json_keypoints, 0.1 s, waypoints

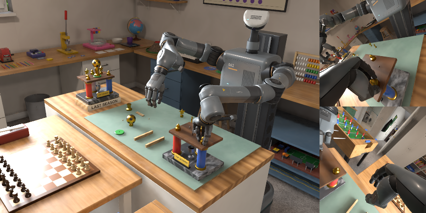R 655 -109 252, 0 0 -100, 97 25 0, 30, tips 17 24 124, 26 70 124, 6 70 124, -13 40 67. L 647 174 175, -1 -3 -100, 54 84 -3, 16, tips 18 -28 123, 25 -62 125, 6 -59 124, -14 -43 56. Base. Camera 1521 832 799, -63 -66 -40, -73 68 2
{"right": {"points": [655.1, -108.9, 371.6, 631.1, -115.2, 251.6, 679.0, -102.6, 251.5], "thumb": [17.0, 24.1, 123.5], "index": [25.7, 70.3, 124.2], "middle": [5.6, 70.0, 124.1], "ring": [-13.1, 40.0, 66.5]}, "left": {"points": [648.8, 178.1, 294.6, 657.1, 189.3, 174.1, 637.8, 159.1, 175.3], "thumb": [18.0, -28.1, 123.0], "index": [24.9, -62.0, 125.1], "middle": [5.6, -58.8, 124.1], "ring": [-13.6, -43.1, 56.5]}, "base": [0.0, 0.0, 0.000]}

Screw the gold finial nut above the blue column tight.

{"right": {"points": [655.1, -108.9, 371.4, 631.2, -115.2, 251.5, 678.5, -102.9, 251.4], "thumb": [17.1, 24.5, 123.5], "index": [25.6, 70.3, 124.2], "middle": [5.6, 70.0, 124.0], "ring": [-13.3, 40.7, 65.7]}, "left": {"points": [649.2, 178.9, 294.0, 654.5, 185.2, 173.7, 641.8, 165.6, 174.4], "thumb": [18.0, -26.9, 123.0], "index": [24.9, -63.1, 125.1], "middle": [5.6, -59.7, 124.1], "ring": [-13.4, -42.2, 56.4]}}
